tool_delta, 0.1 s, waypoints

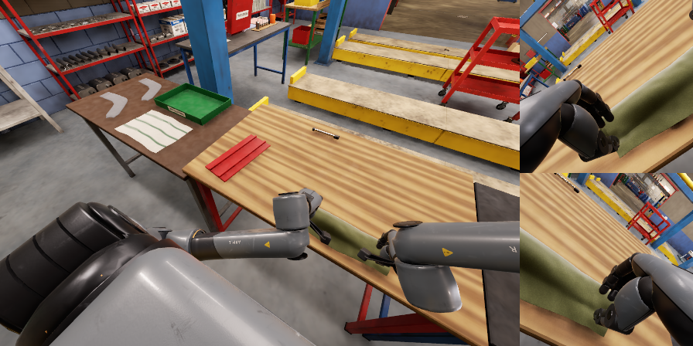R 336 545 172, 5 100 6, 59 -8 80, 22, tips 17 27 123, 25 67 124, 6 66 124, -14 66 121. L 150 544 290, 5 100 6, -59 8 -80, 22, tips 17 -27 123, 25 -66 125, 6 -66 124, -13 -40 67. Base. Camera 622, 0 76 65, 100 0 0

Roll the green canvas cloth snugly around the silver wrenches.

R501508498504500500500t500500500i500500500m500501500r500500500 L499492498496500500501t499501500i500500500m500500500r500500500 B500500500
